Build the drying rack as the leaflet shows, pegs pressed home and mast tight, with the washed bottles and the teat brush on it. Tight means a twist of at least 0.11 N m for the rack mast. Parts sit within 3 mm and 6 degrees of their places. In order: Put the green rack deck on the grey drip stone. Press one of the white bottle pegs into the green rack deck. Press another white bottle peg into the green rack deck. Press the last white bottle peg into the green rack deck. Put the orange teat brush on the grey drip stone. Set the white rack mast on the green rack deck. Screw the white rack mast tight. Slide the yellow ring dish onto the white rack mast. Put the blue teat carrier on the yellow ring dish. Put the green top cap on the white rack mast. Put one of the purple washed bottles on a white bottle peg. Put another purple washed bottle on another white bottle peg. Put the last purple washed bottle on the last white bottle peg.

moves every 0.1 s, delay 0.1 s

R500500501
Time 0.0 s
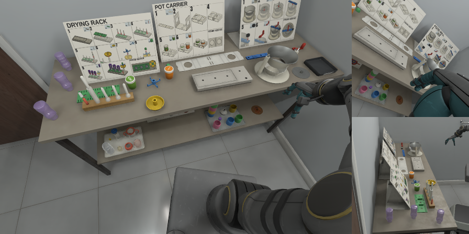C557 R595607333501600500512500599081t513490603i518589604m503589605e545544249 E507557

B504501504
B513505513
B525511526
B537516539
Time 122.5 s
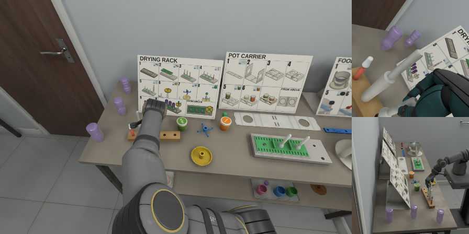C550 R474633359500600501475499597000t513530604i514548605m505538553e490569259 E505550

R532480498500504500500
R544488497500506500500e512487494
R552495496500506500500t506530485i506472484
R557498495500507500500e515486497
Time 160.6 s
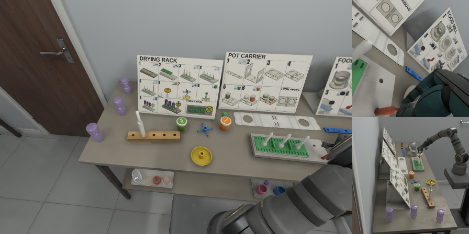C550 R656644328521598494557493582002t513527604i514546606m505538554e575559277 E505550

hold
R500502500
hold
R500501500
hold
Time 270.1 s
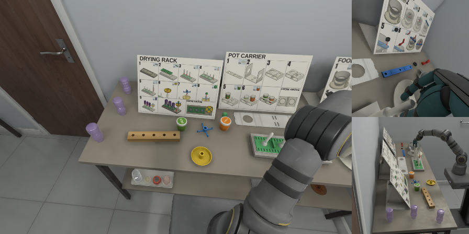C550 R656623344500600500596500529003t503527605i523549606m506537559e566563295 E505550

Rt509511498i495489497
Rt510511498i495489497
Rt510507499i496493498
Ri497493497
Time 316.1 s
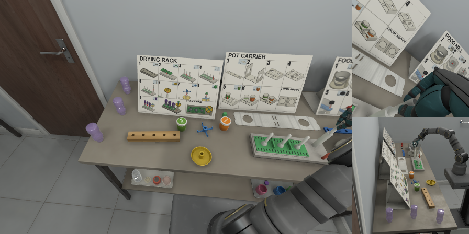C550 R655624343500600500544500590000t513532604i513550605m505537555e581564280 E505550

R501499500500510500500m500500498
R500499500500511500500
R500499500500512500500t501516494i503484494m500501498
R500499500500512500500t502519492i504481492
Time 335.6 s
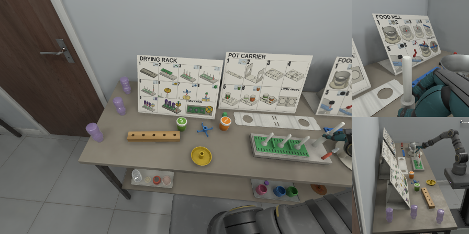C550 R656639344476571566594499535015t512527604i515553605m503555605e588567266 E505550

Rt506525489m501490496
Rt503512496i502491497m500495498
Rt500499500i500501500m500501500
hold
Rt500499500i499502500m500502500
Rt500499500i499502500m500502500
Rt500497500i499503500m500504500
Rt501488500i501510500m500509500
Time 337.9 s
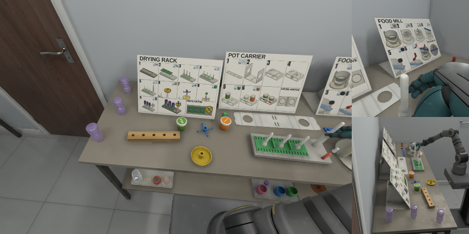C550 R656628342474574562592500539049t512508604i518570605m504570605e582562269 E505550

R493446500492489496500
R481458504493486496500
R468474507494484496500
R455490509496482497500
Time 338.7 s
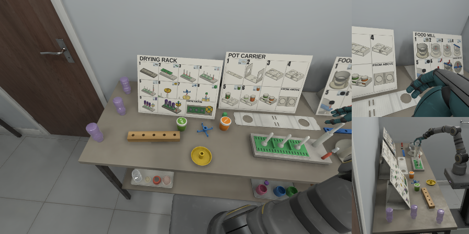C550 R632612345462584540571499570049t512508604i518570605m504570605e569553269 E505550

R443503512498483499500
R443503513498483499500
R443504513498482499500
R443505512498482498500
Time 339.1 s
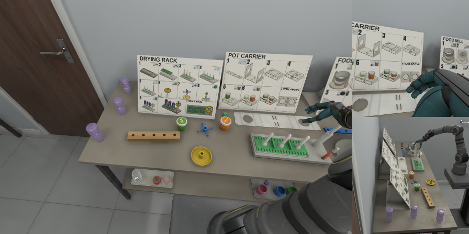C550 R615613348458585531558499581049t512508604i518570605m504570605e562549268 E505550

R443506510498482498500
R443507508499482498500
R443510504499482499500
R444513499499482500500
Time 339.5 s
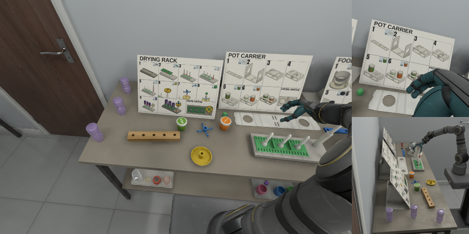C550 R596615351454587520539499592049t512508604i518570605m504570605e556547268 E505550

R445515494499481500500
R445516491500481500500
R446517488500481500500
R447518487500482501500
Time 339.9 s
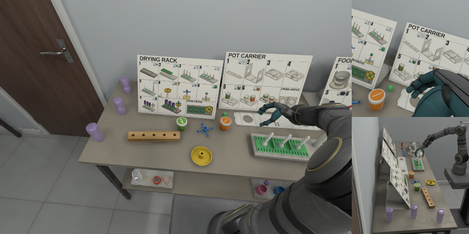C550 R574621348451587508516499599049t512508604i518570605m504570605e551546267 E505550

R447518486500482501500
R447519486500482500500
R447519487500481500500
R447519487499481500500
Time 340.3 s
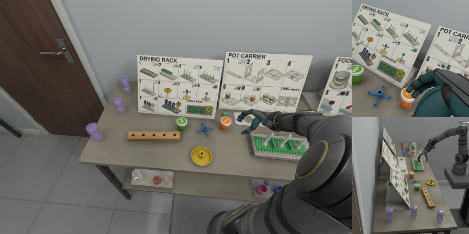C550 R558627344451587499497499600049t512508604i518570605m504570605e547545266 E505550

R447518486499481501500
R449518486499481501500
R453519487500482500500
R459524488500485500500
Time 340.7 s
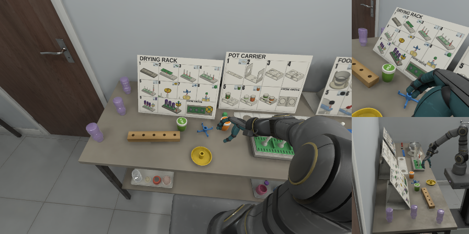C549 R541634339452587488475500597049t512508604i518570605m504570605e546546267 E505550

R466530489500489500500
R475533490500492501500
R483532491500494500500e523507517
R490526494500496500500
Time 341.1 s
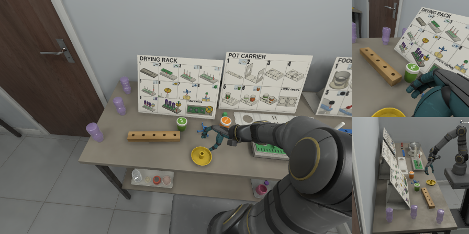C549 R529644335454587481462500593049t512508604i518570605m504570605e551547272 E505550

R494519496500497500500
R497511498
hold
hold
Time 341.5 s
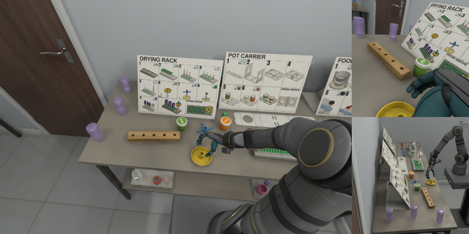C549 R527650333454587480459500591049t512508604i518570605m504570605e555549275 E505550

hold
hold
hold
R501500501
R502500501
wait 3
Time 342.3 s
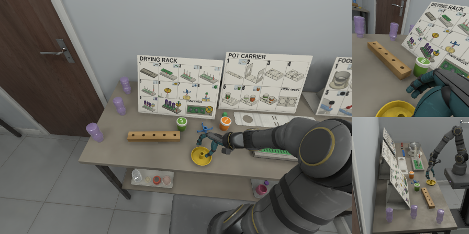C549 R528651334455587480459500591049t512508604i518570605m504570605e556549275 E505550

R500504499t500504500i500497500m500497500
R501510498t501505500m500499500
R501516498t501514499i500491500m500496500
R502518498t500502500i500499500m500499500
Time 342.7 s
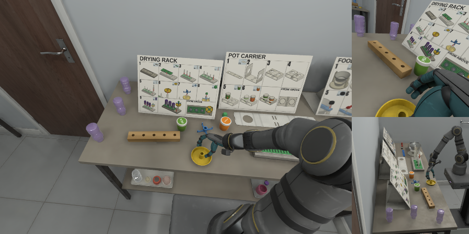C549 R528653333455587480459500591040t513514604i518566605m504568605e558550276 E505550

R502518500t500510499i500493499m500495499
R501517500t500495501i500502500m500499500
R501514501
R500510500
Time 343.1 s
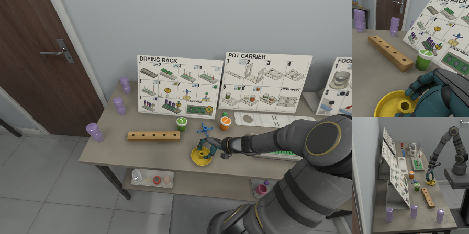C549 R528659333454587480459500591037t513515605i518565605m504566605e564554280 E505550

R500506500t500497500
hold
hold
hold
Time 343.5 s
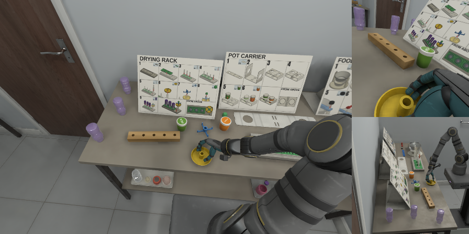C550 R528661333455587480459500591041t513512605i518566605m504566605e565555281 E505550

Rt500504500i500497500m500497500
Rt500506500i500495500m500495500
Ri500495500
Rt500505500i500495500m500495500
Rt500505500i500495500m500495500
Rt500505500i500495500m500495500
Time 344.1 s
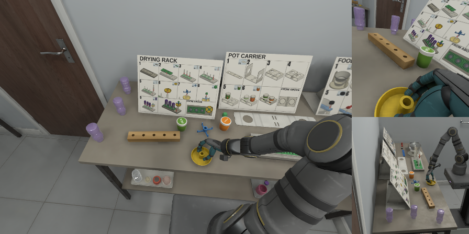C550 R528661333455587480459500591027t513519605i518559605m504559605e565555281 E505550

Rt500505500i500494500m500495500
Rt500505500i500494500m500495500
Rt500505500i500494500m500495500
Rt500501500i500499500m500495500
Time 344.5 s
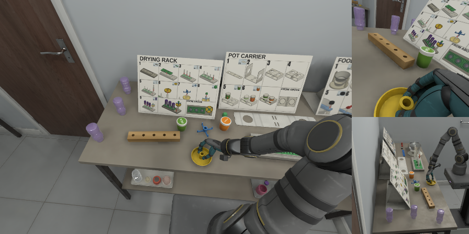C550 R528661333455587480459500591017t513523605i518553606m504553606e565555281 E505550

Rt500507498i500496498m500499499
Rt501514496i500492497m500498498
Rt501519493i499489496m500496497
Rt501517494
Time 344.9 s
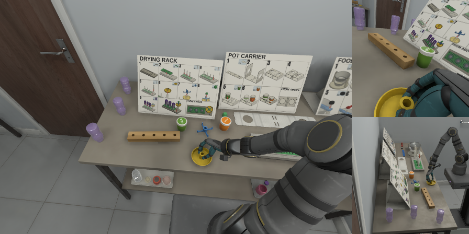C550 R528661333455587480459500591015t513526604i518552605m504554605e565555281 E505550

Rm500494498
Ri500489496
hold
hold
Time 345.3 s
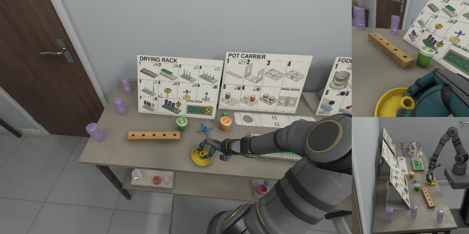C550 R528661333455587480459500591015t513526604i518552605m503554605e565555281 E505550

R501496500
R501492500
R500486500
R500481501
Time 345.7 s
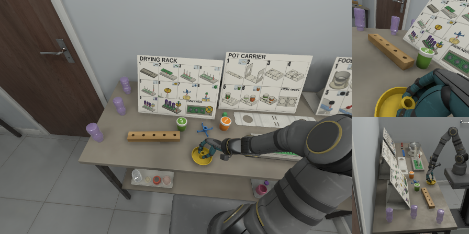C550 R527658332455587480459500591014t513526604i518552605m503554605e562553279 E505550

R501475502t502513496i499492498
R503470503500501500500t501511497i499493498m500495498
R509466505500503500500
R516465509500506500500
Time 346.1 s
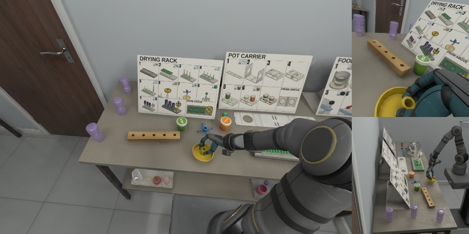C550 R530648334455587481461500592014t513526604i518552605m503554605e554549274 E505550

R525466514500510501500t501511497
R532468519500513501500
R537470522500515500500
R539471523500516500500
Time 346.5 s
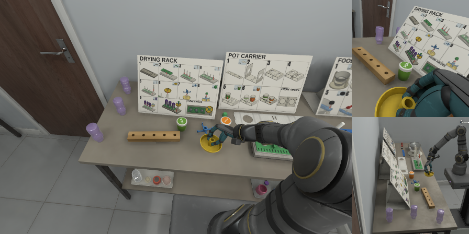C549 R540637340452587488475500597014t513526604i518552605m503554605e549547269 E505550

R539471523500516500500
R539471523500516500500
R540471523500515500500
R541472523500515500500
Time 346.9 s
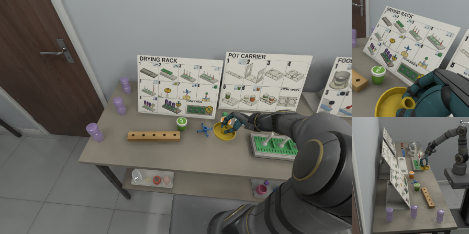C549 R553627348450587497494500600014t513526604i518552605m503554605e548546267 E505550

R543474521500516500500
R545477519500516500500
R547479517500517500500
R549482516500517500500
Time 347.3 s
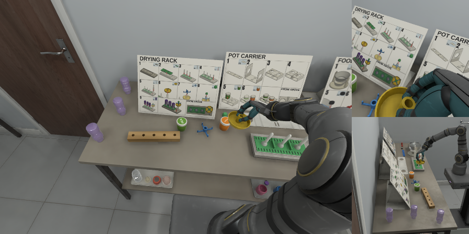C549 R569619355451587506513500599014t513526604i518552605m503554605e551547268 E505550

R550484513500517500500
R551487511500516499500
R552489510501516499500
R552490509500516499500
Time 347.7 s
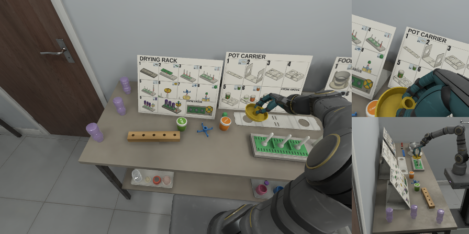C550 R586614359453587516531500595014t513526604i518552605m503554605e555548270 E505550

R552491509500516500500
R552491508500516500500t501513496i499492497m501495498
R552492506501516500500t501512497i499492498
R553492505501517499500t501513496i499491497m501494498
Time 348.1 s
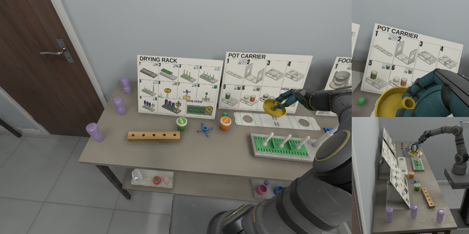C550 R601611361456587523546500589014t513526604i518551605m503554605e561550272 E505550

R553493503500517500500t501515495
R553494502500516500500t501516495i499490497e520511506
R553496500500514500500
R554497498500512499500t501513496i499492497
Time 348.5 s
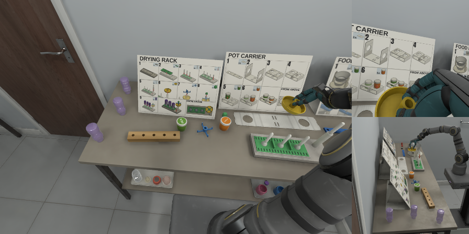C550 R622609362461587532564500577014t513526604i518551605m504553605e568554275 E505550

R553498496500511499500t501515496i499491497
R552498494500510499500t501516495
R550498492500510500500i500490497
R548499491500510500500t501513496i500492497
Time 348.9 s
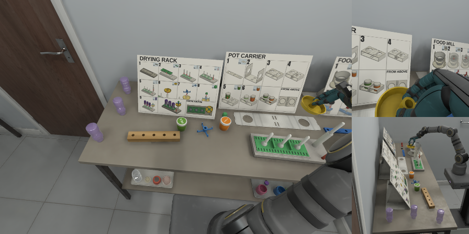C550 R640608360466587536572500569014t513526604i518551605m504553605e576559278 E505550

R543500492500509500500t501511497i500493498m500495498
R538500493501508499500
R531500494501507499500
R525500495500506499500
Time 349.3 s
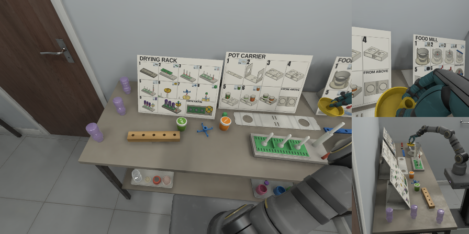C550 R652608358469587539578500563014t513526605i518551605m503553605e582565280 E505550

R519500497
R513500498500503500500
R507500499
hold
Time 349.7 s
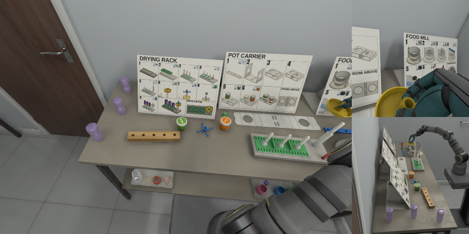C550 R657608357470587540580500560014t513526605i518551605m503553605e585568281 E505550

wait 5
R499499500
hold
hold
hold
R499500498499500499500
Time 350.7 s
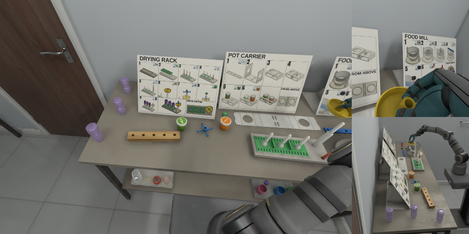C550 R657608357471587540580500559014t513526605i518551605m503553605e585568281 E505550

R499501495
R498502491498500498500
R498503487497500497500
R498503483496500496500
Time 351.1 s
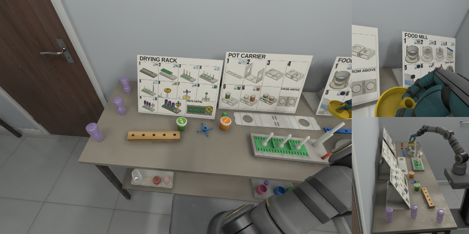C550 R657609354473588538580499559014t513526605i518551605m503553605e583566279 E505550

R498503480495500495500
R498503480495500495500
R498503481495500496500
R498503485496500497500
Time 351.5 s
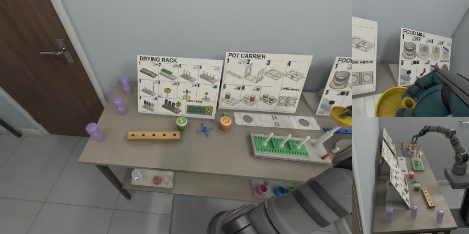C550 R656610347478592534580498559014t513526605i518551605m503553605e580562276 E505550

R499502489497500498500
hold
hold
hold
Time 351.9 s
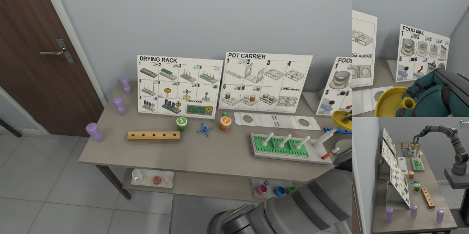C550 R656611344479593531580498560014t513526605i518551605m503553605e578560275 E505550

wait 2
R500501501
R500502501
R500503501
R500504500t500511496
R500504500
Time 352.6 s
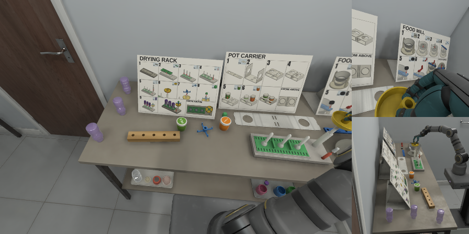C550 R656611344479593531580498560014t513526605i518551605m503553605e579561275 E505550

R500503500
R500503501
R500503501
R500503501
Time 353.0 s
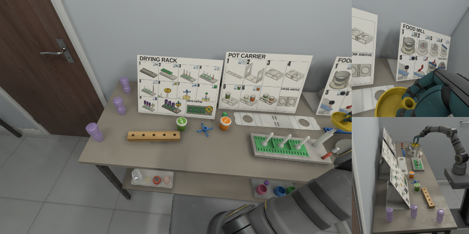C550 R656613344479593531580498559014t513526604i518551605m503553605e579561275 E505550

R500503500
R500503500
R500504500
R499505501
